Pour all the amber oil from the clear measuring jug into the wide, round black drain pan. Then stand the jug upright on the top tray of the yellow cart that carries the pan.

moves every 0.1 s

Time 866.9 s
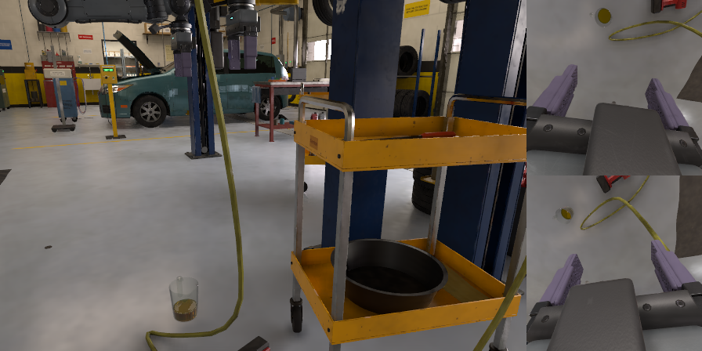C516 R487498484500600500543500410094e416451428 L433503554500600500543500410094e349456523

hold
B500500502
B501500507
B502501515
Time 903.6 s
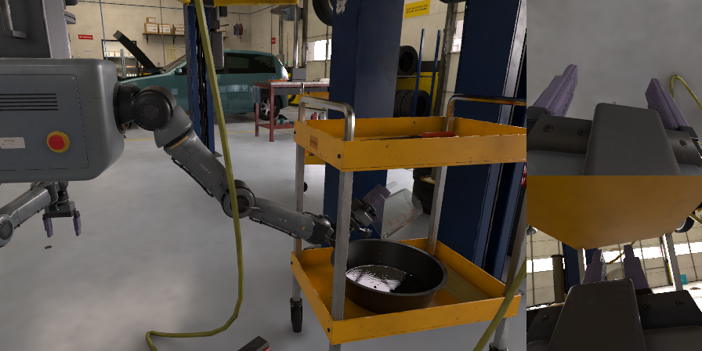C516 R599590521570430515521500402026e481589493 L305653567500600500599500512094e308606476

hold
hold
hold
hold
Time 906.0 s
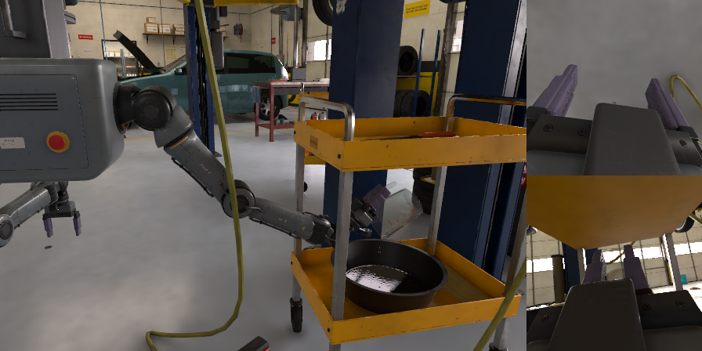C516 R599590521570430515521500402026e481589493 L305653567500600500599500512094e308606476

hold
hold
hold
hold
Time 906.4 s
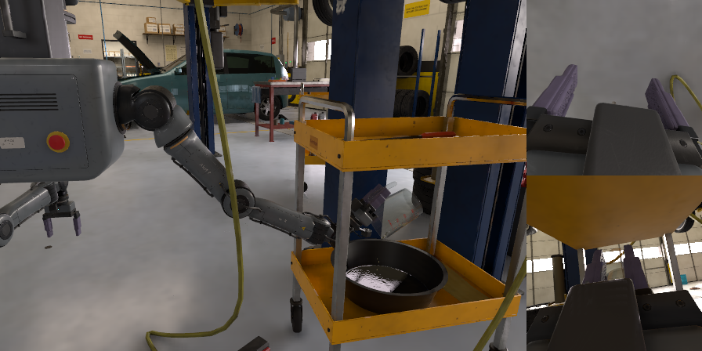C516 R599590521570430515521500402026e481589493 L305653567500600500599500512094e308606476

hold
hold
hold
hold
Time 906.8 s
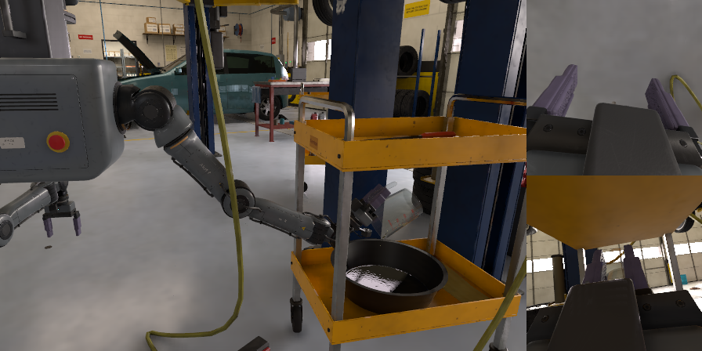C516 R599590521570430515521500402026e481589493 L305653567500600500599500512094e308606476

hold
hold
hold
hold
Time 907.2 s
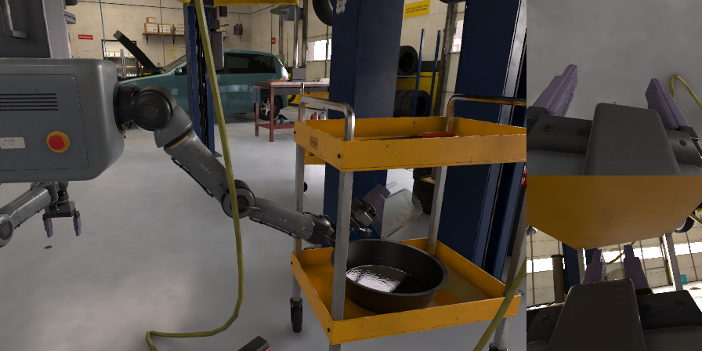C516 R599590521570430515521500402026e481589493 L305653567500600500599500512094e308606476

hold
R501499500500500500500
R503499502500500502500
R507499503499500506500
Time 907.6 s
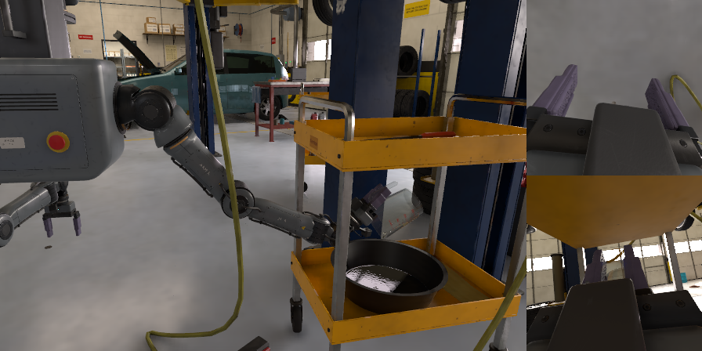C516 R600590521572433515521500402026e480589493 L305653567500600500599500512094e307606477

R515501504498500511500
R522503505497500514500
R527508506496500516500
R528514506496500517500
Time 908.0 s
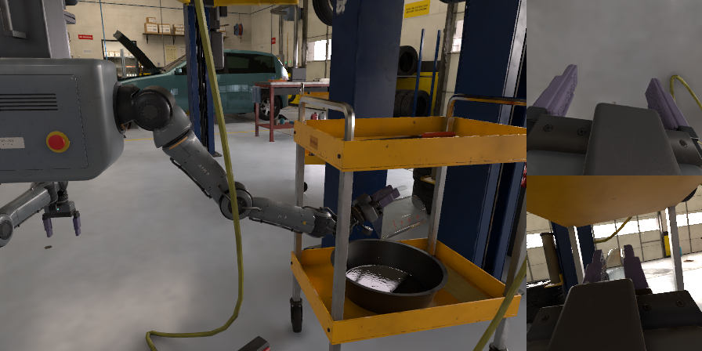C516 R610593523585451518521500402026e479590493 L305653567500600500599500512094e307606476

R527520506496500518500
R525525506496500518500
R523529505497500518500
R522528505497500518500
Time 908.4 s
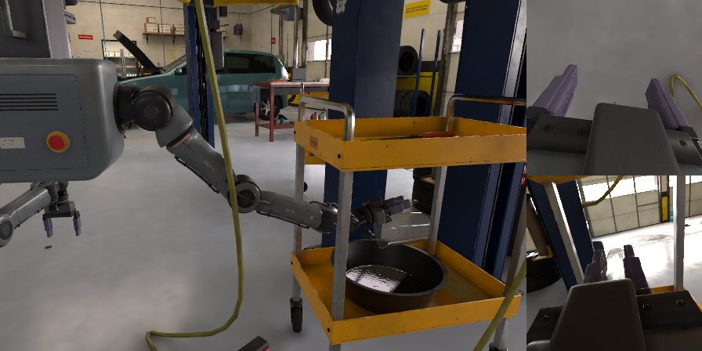C516 R619603525594474520521500402026e485585494 L305653567500600500599500512094e308606476

R520521504496500518500
R518513504496500518500
R516506504496500518500
R514501504496500518500
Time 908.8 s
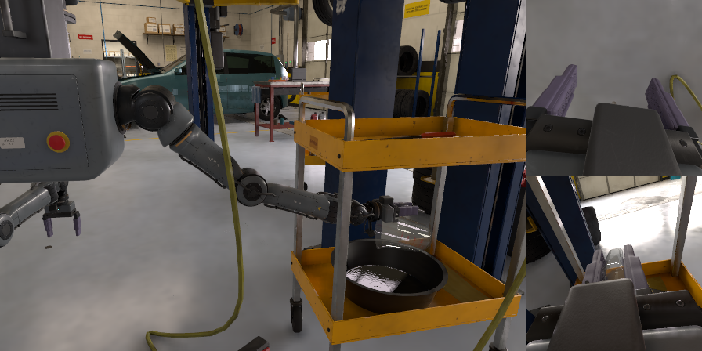C516 R628610527598505521521500402026e490580495 L305653567500600500599500512094e308606476

R512499503496500518500
R510500502496500517500
R505501502496500517500
R498503501496500518500
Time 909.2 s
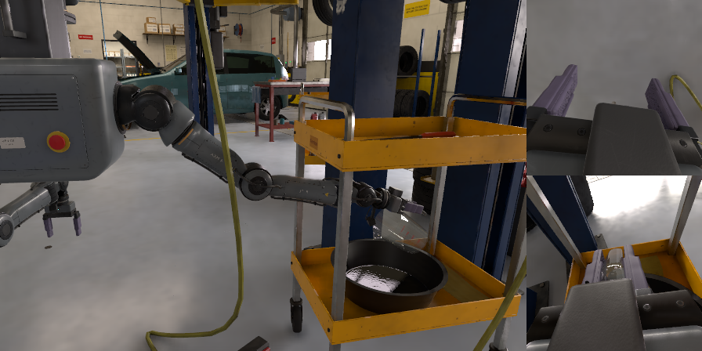C516 R631610528593533519521500402026e493576496 L305653567500600500599500512094e308606476

R490505499496500518500
R482507498496500518500
R473510497497500518500e488512502
R467511496497500517500e485516502
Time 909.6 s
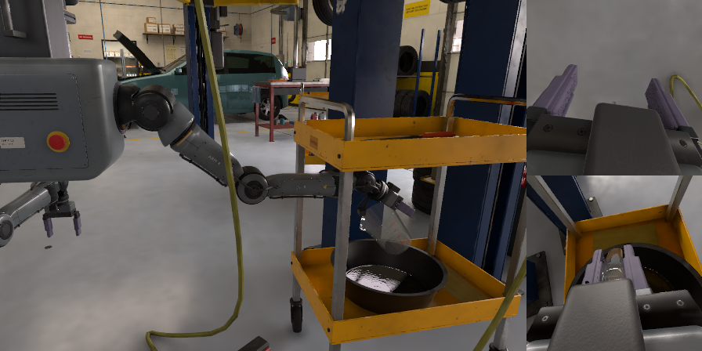C516 R621613527580558517521500402026e491579496 L305653567500600500599500512094e307606476

R462515496496500517500
R458517495496500518500
R453519495496500518500
R450520494496500518500
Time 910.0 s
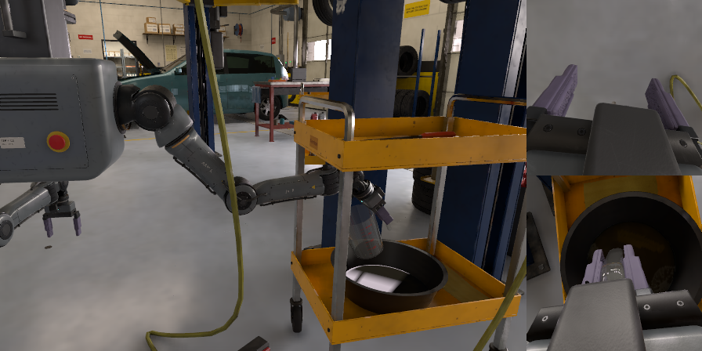C516 R602621525562578513521500402026e482587495 L305653567500600500599500512094e307606476

R449520494496500517500
R448518495496500517500
R448517495496500517500
R449516495497500516500
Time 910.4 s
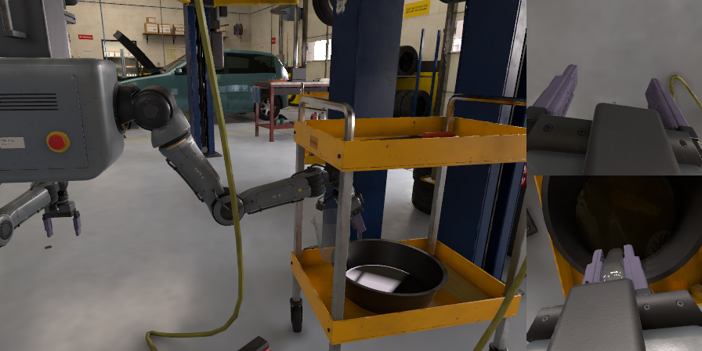C516 R582627523543590509521500402026e473594492 L305653567500600500599500512094e307606476

R449514496498501512500
R448510497498501509500
R447506499
R448503501
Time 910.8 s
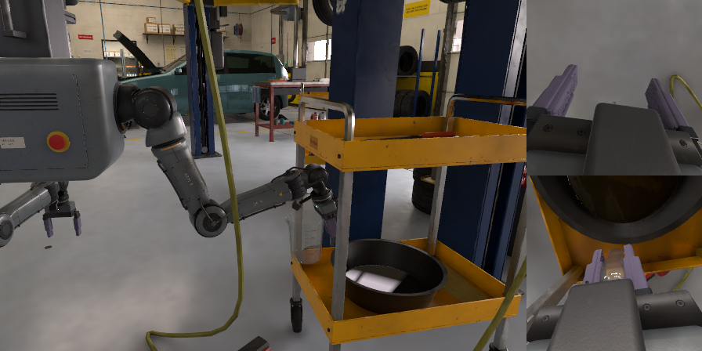C516 R556631522531595507520500402026e460601487 L305653567500600500599500512094e307606476

R449502502
R450501502
R450501501
R450501501
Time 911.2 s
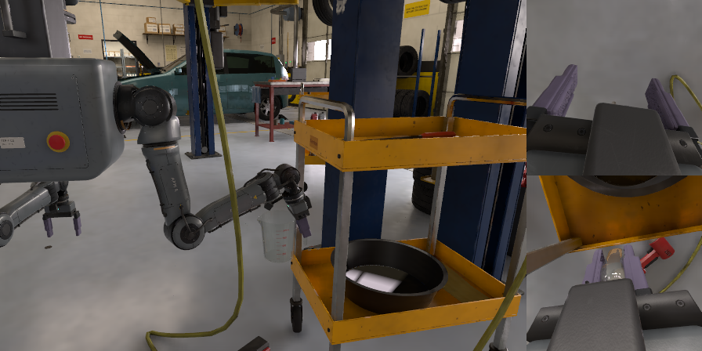C516 R533631523531595506520500402026e445605476 L305653567500600500599500512094e307606477

R455501501
R461501501
R473501501
R484500501
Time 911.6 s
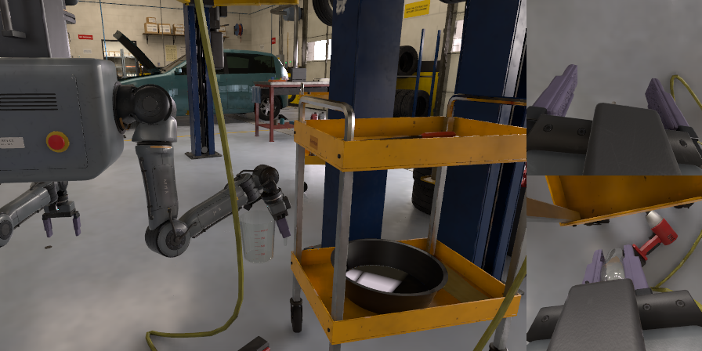C516 R518632523531595506520500402026e437605464 L304653567500600500599500512094e307606477

R494500501
R499500501
R500500501500500501500
hold
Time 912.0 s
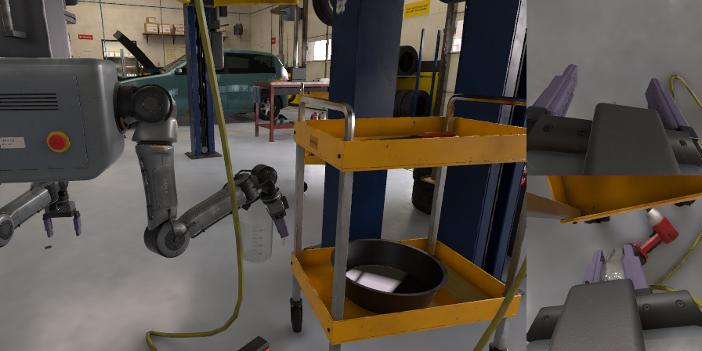C516 R517632524530595506520500402026e436605463 L305653567500600500599500512094e307606477

hold
hold
hold
hold
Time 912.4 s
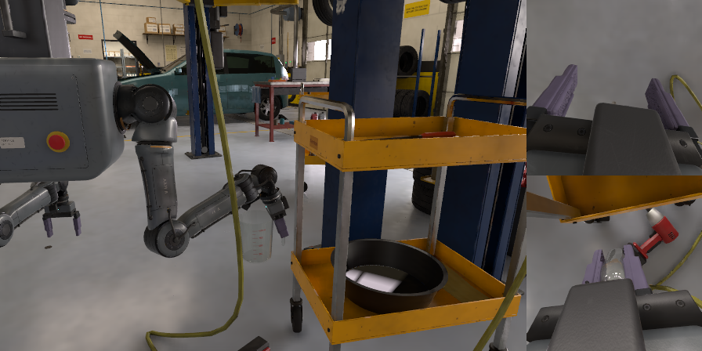C516 R517632524531595506520500402026e436605463 L305653567500600500599500512094e308606476

R500499500500499501500
hold
hold
hold
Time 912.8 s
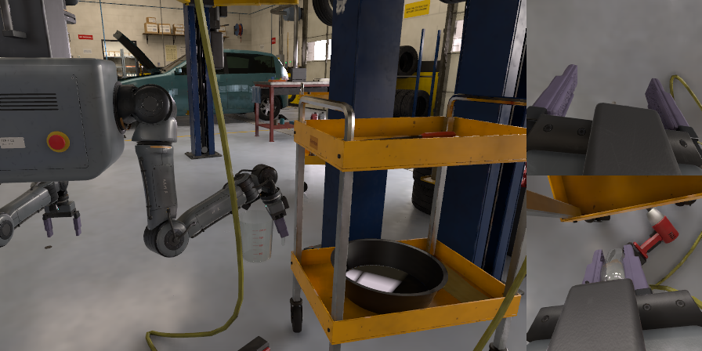C516 R517632524530595507521500402026e436605464 L305653567500600500599500512094e308606476

hold
hold
hold
hold
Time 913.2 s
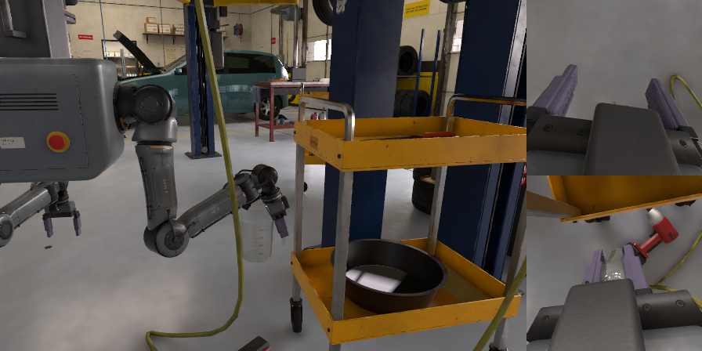C516 R517632524530595507521500402026e436605464 L305653567500600500599500512094e308606476

hold
hold
hold
hold
